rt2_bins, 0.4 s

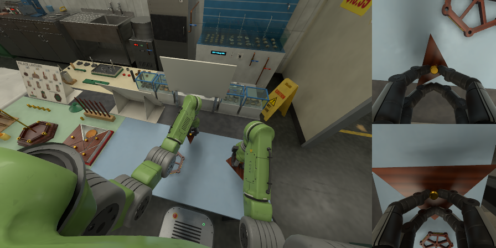R 413 -170 1020, 0 0 -100, -100 -4 0, 8, tips 18 -12 145, 18 12 145, -18 6 145, -18 -3 146. L 574 99 956, 2 0 -100, -6 100 -1, 9, tips 19 12 145, 18 -12 145, -18 -5 145, -18 5 145. Base. Camera 106 17 1660, 59 15 -79, 24 -97 0

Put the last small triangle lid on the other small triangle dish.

0 128 128 128 128 128 128 255 128 128 128 128 128 128 128 128 128 128 128 128 105 139 135 128 128 72 255 128 128 128 128 128 128 128 128 128 128 128 128 128 128 128
